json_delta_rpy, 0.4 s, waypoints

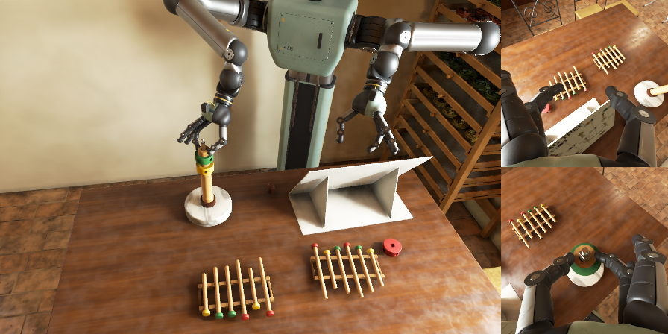R 655 -161 288, 67 -12 -73, -12 -99 5, 27, tips 0 -23 144, 23 78 145, 0 22 146, -23 78 145. L 593 279 403, 74 -7 -67, -9 -100 0, 66, tips 0 43 145, 23 -103 129, 0 -41 147, -23 -102 129. Base. Camera 1437 282 1036, -69 -25 -68, -36 93 2

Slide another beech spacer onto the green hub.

{"right": {"position": {"x": -0.2, "y": 0.5, "z": -1.9}, "rotation": {"roll": 0.0, "pitch": 0.2, "yaw": 0.1}, "grip": 0.10, "thumb": {"thumb_x": 0.0, "thumb_y": 19.0, "thumb_z": -7.0}, "index": {"index_x": 0.0, "index_y": -0.1, "index_z": 0.1}, "middle": {"middle_x": 0.0, "middle_y": -33.0, "middle_z": -16.0}, "ring": {"ring_x": 0.0, "ring_y": -0.3, "ring_z": 0.1}}, "left": {"position": {"x": 0.2, "y": 1.0, "z": -0.5}, "rotation": {"roll": -0.5, "pitch": 0.0, "yaw": 0.5}, "grip": 0.54, "thumb": {"thumb_x": 0.0, "thumb_y": 2.0, "thumb_z": 0.0}, "index": {"index_x": 0.0, "index_y": -0.2, "index_z": -0.4}, "middle": {"middle_x": 0.0, "middle_y": -2.0, "middle_z": 0.0}, "ring": {"ring_x": 0.0, "ring_y": 0.1, "ring_z": 0.1}}, "base": {"forward": -0.1, "left": 0.0, "turn_left": 0.0}}
